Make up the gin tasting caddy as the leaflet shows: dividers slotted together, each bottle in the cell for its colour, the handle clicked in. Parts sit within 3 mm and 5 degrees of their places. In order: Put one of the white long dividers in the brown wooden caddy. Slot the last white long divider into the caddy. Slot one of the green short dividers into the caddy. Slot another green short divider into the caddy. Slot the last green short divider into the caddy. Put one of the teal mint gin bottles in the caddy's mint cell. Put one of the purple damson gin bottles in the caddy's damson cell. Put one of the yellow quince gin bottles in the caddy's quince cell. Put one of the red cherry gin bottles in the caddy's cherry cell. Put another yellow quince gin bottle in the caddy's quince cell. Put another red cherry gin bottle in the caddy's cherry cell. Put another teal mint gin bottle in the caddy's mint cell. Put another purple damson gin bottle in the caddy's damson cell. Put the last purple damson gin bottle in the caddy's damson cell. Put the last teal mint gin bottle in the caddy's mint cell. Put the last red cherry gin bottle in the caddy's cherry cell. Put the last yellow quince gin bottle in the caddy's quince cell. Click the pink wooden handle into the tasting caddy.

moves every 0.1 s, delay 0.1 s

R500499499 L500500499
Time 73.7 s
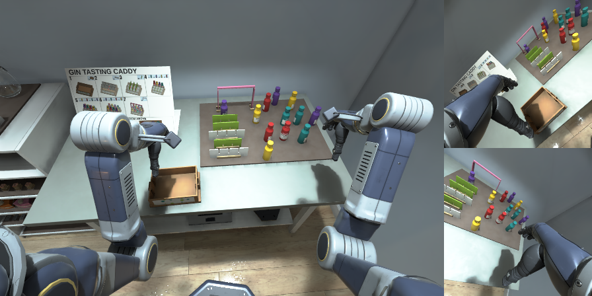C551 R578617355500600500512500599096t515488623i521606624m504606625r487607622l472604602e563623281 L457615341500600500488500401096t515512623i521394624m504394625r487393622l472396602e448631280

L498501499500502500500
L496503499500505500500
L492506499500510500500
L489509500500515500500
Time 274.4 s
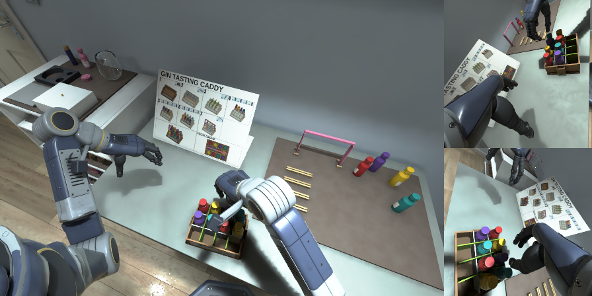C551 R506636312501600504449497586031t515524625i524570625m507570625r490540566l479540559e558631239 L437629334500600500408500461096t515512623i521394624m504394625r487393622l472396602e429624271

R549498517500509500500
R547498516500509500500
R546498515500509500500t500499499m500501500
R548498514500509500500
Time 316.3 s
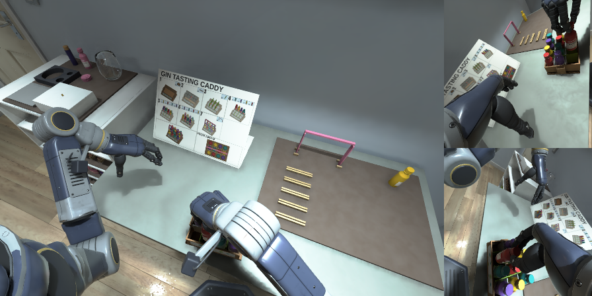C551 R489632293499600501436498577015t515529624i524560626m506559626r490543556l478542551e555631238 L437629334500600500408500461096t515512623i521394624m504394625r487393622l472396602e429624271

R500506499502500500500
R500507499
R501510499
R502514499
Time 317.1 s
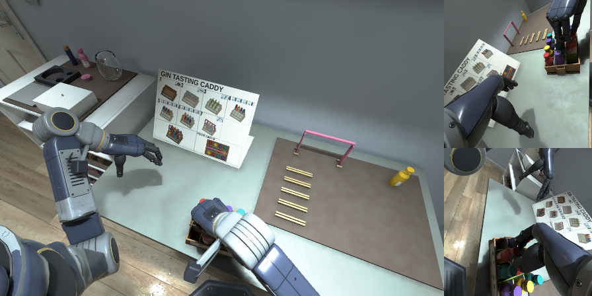C551 R489642292499600503436497577015t515529624i524560626m506559626r490543556l478542551e557631228 L437629334500600500408500461096t515512623i521394624m504394625r487393622l472396602e429624271

R501511499
R501507499
R500504499
R500502498
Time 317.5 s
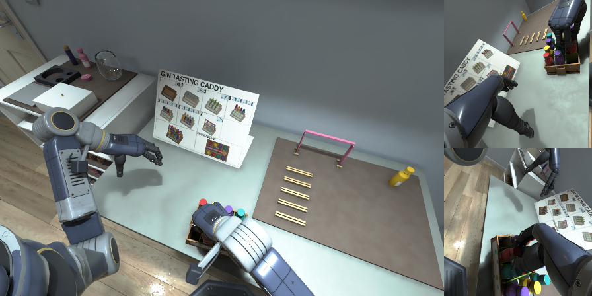C551 R489647293499600503436497577015t515529624i524560626m506559626r490543556l478542551e558631224 L437629334500600500408500461096t515512623i521394624m504394625r487393622l472396602e429624271

hold
R501500499
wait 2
Rt500508498i500496499m500496498
Rt500503500i500499500m500498500
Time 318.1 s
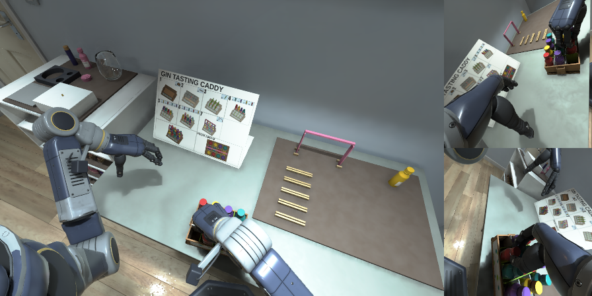C551 R489648293499600503436496577015t515529624i524560626m506559626r490543556l478542551e558631224 L437629334500600500408500461096t515512623i521394624m504394625r487393622l472396602e429624271

Rt500499500i500501500m500501500
Rt500498500i499502500m500502500
Rt500497500i500504500m500503500
Rt500496500i500505500m500504500
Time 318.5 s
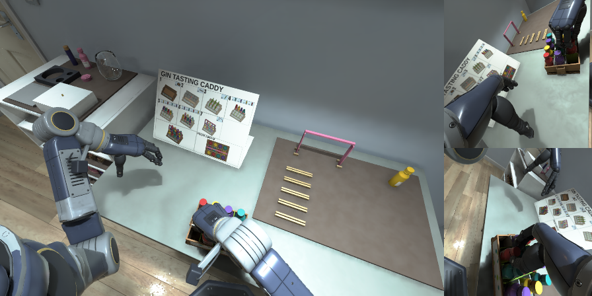C551 R489648293499600503436497577019t515527624i524561626m506561626r490543556l478542551e558631224 L437629334500600500408500461096t515512623i521394624m504394625r487393622l472396602e429624271

Rt500495500i500508500m500509500r500499502l500499501
Rt500498500m500507499r500498506l501498505
Rr500499505l500499504
Ri500501500r500499503l500499503
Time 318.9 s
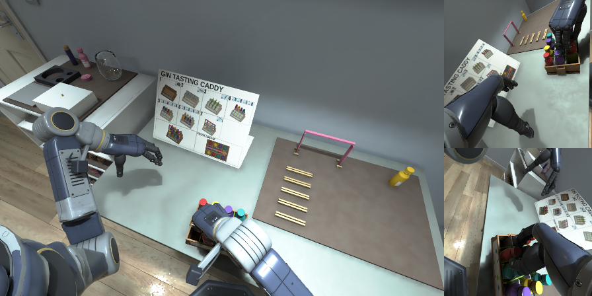C551 R489648293499600503436497577031t515523624i524569626m506569625r490541560l479540554e558631224 L437629334500600500408500461096t515512623i521394624m504394625r487393622l472396602e429624271

Rr500500502l500500502
Rr500500502
Rr500500502
Rr500500502l500500502
Rr500500502
R500499499r500500502
R500496498
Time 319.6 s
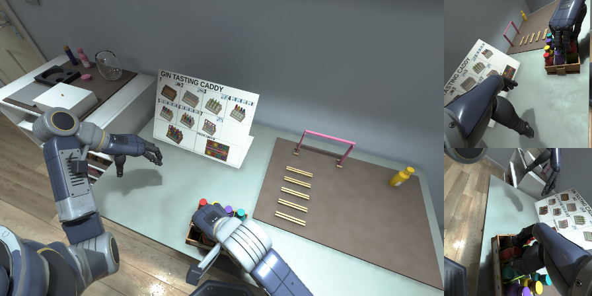C551 R489648293499600503436497577031t515524624i524570626m506570625r490541565l478540558e558631224 L437629334500600500408500461096t515512623i521394624m504394625r487393622l472396602e429624271

R500491498r500499501l501499501
R501483499
R504478500500501500500
R516480504500503500500
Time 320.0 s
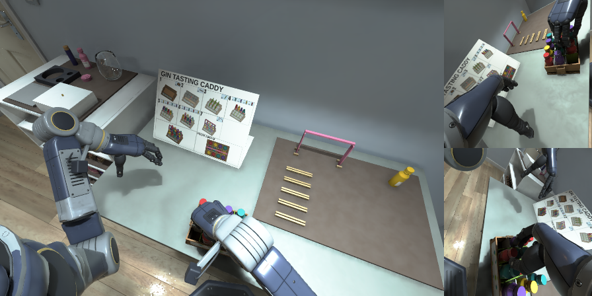C551 R489642293499600504436496577031t515524624i524570626m506570625r490540566l479539559e558631226 L437629334500600500408500461096t515512623i521394624m504394625r487393622l472396602e429624271

R530485508499505500500
R541491511499507500500
R547496512500508500500
R548499511500509500500
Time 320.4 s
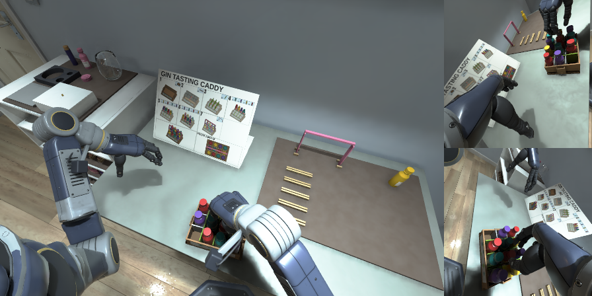C551 R503637297499600503443497582031t515524624i524570626m506570625r490540566l479539560e557631225 L437629334500600500408500461096t515512623i521394624m504394625r487393622l472396602e429624271

R548499511500509500500t500499500
R549499513500509499500
R549500514500509499500i500501499m500501500
R549499514500509500500
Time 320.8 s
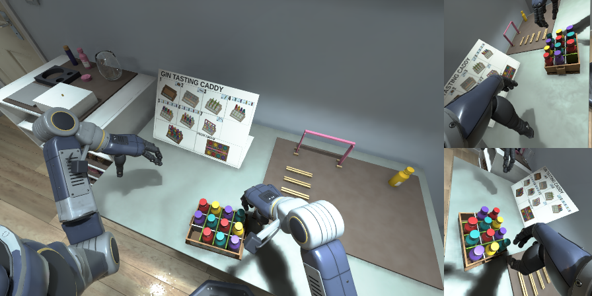C551 R524637303499600503455497589032t515523624i524570626m506570625r490540566l479539560e555630218 L437629334500600500408500461096t515512623i521394624m504394625r487393622l472396602e429624271

R549498513500508500500i500501500
R548498513499508500500
R548499515499509500500
R547500515500509500500
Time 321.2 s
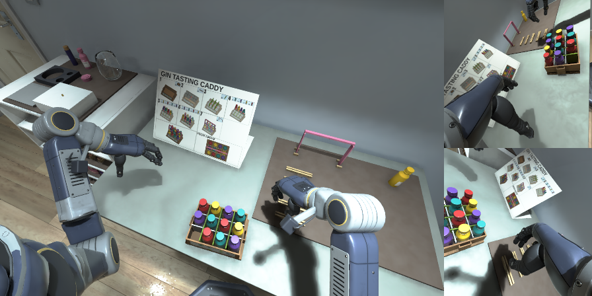C551 R545636309499600502467498594033t515523624i524571625m506571625r490540566l479539560e552631222 L437629334500600500408500461096t515512623i521394624m504394625r487393622l472396602e429624271

R547500515500509499500
R547500514500509499500
R548499514500509500500t500499500i500501500m500501500
R548499513500508500500
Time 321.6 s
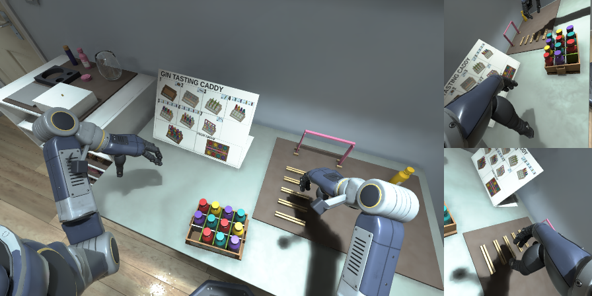C551 R566636316499600502480498598033t515523624i524571626m506571625r490540566l479539560e552632231 L437629334500600500408500461096t515512623i521394624m504394625r487393622l472396602e429624271

R549499512500508499500
R549499513500509499500
R548499513500509500500
R548499514500509500500
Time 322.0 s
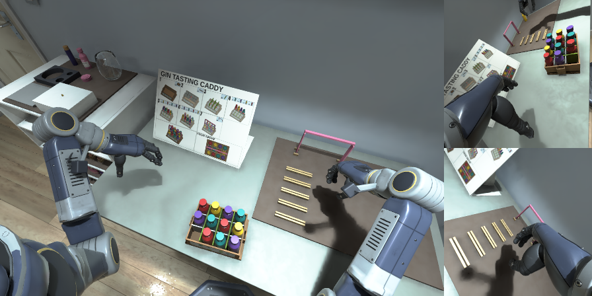C551 R587636322499600502492498600034t515522624i524572626m506572625r490540566l479539560e557631243 L437629334500600500408500461096t515512623i521394624m504394625r487393622l472396602e429624271

R548499515500509500500e520492523
R548499515500509499500e522491522
R548499514500509499500t500499500i500501500m500501500
R548499514500509499500
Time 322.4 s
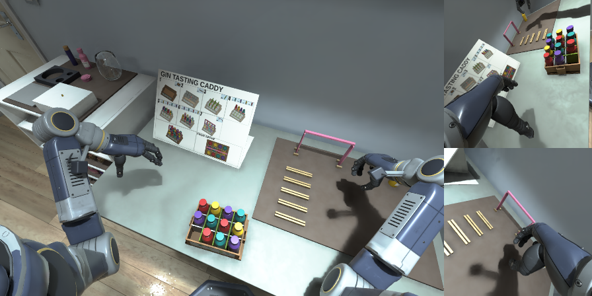C551 R608636329499600501506499600035t515522624i524572626m506572625r490540566l479539560e565627254 L437630334500600500408500461096t515512623i521394624m504394625r487393622l472396602e429624270

R548499514500509499500
R548499513500509500500
R549499512501509500500
R548498512501509499500
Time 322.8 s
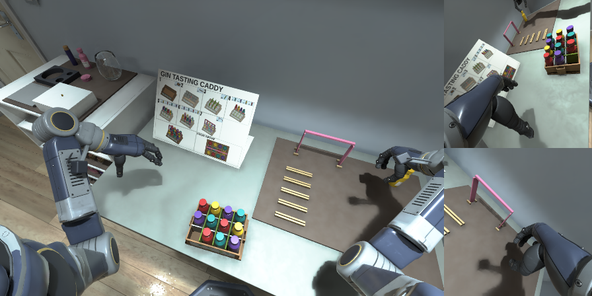C551 R629636335499600500519500598036t514522624i524573626m506573625r490540566l479539560e575621264 L437629334500600500408500461096t515512623i521394624m504394625r487393622l472396602e429624270

R547498513500508499500t501499500m500501500
R546499514500508499500
R545501514500509499500
R541505512501508499500
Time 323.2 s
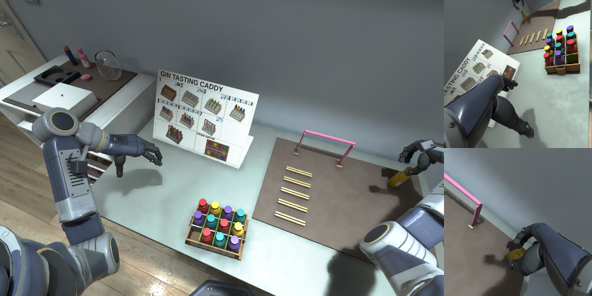C551 R650636341499600500531500595037t515521624i524573626m506573625r490540566l479539560e586612271 L437629334500600500408500461096t515512623i521394624m504394625r487393622l472396602e429624270

R534509509501507499500
R519515505
R506519502500502499500
R500520500
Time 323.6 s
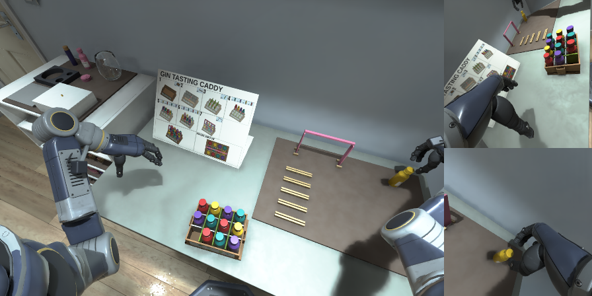C551 R662641345499600500538500592037t515521624i524573626m506573625r490540566l479539560e594603274 L437629334500600500408500461096t515512623i521394624m504394625r487393622l472396602e428624270

R499517500
R499512499
R499507499
R499503499
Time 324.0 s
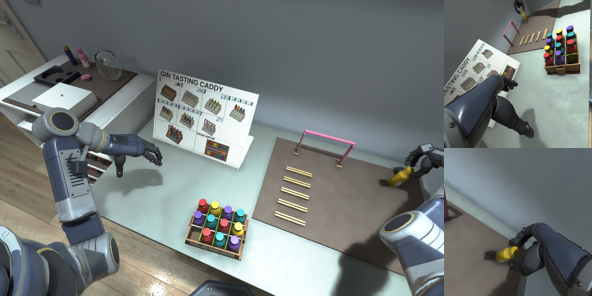C551 R662648345499600500539500592037t515521624i524573626m506573625r490540566l479539560e594604274 L437629334500600500408500461096t515512623i521394624m504394625r487393622l472396602e428624270

hold
hold
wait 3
R498499499
hold
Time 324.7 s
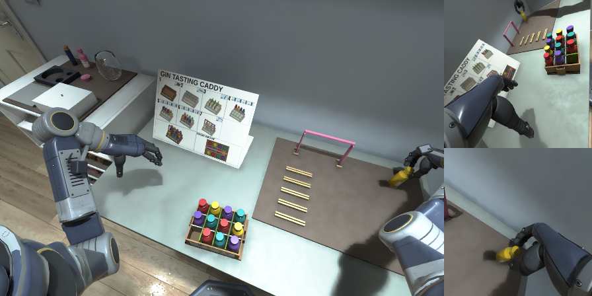C551 R662649345500600500539500592037t515521624i524573626m506573625r490540566l479539560e593604274 L437629334500600500408500461096t515512623i521394624m504394625r487393622l472396602e428624270

R498499499
hold
hold
Rt500504500i500495500m500496500
Ri500494500m500495500
